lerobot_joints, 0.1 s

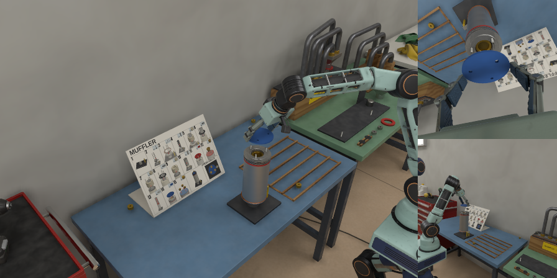R joints 13 25 65 86 -51 70 68, 569 232 373, 50 -9 -86, 17 99 -1, 105. Torso joints 279. Base. Camera -152 1168 1144, 60 -56 -57, -69 -73 0
{"j1.pos": 13.4, "j2.pos": 25.4, "j3.pos": 64.6, "j4.pos": 85.6, "j5.pos": -51.5, "j6.pos": 70.4, "j7.pos": 67.9, "grip.pos": 76, "t1.pos": 278.6, "forward.pos": 0.0, "left.pos": 0.0, "turn_left.pos": 0.0}

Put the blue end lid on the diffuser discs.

{"j1.pos": 13.8, "j2.pos": 25.4, "j3.pos": 65.2, "j4.pos": 87.0, "j5.pos": -52.4, "j6.pos": 69.3, "j7.pos": 69.7, "grip.pos": 72, "t1.pos": 278.3, "forward.pos": 0.0, "left.pos": 0.0, "turn_left.pos": 0.0}
